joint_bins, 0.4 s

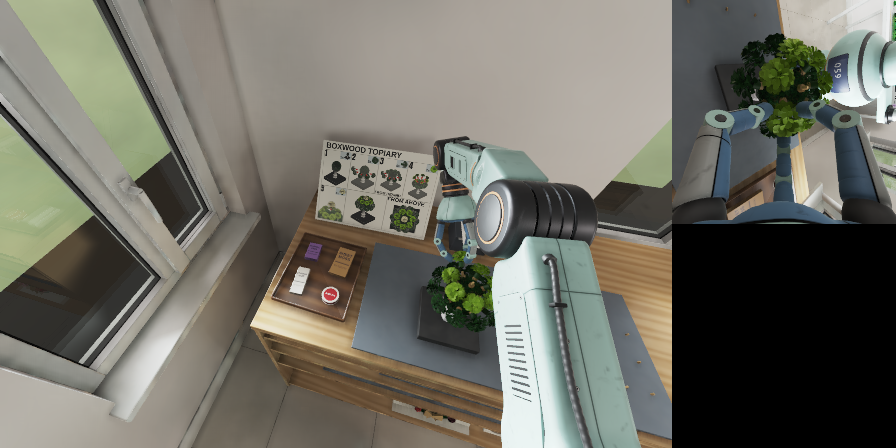R joints -9 58 54 -12 107 -135, 503 31 1016, -63 -30 -72, -70 63 35, 31, tips 0 -23 146, 21 12 146, -21 11 147. Torso joints 320. Base. Head 15 48. Camera 44 230 1570, 65 17 -74, 26 -97 0

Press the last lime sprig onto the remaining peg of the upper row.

129 127 133 127 123 128 28 128 129 128 127 128 128 129 128 127 128 128 128 128 128 128
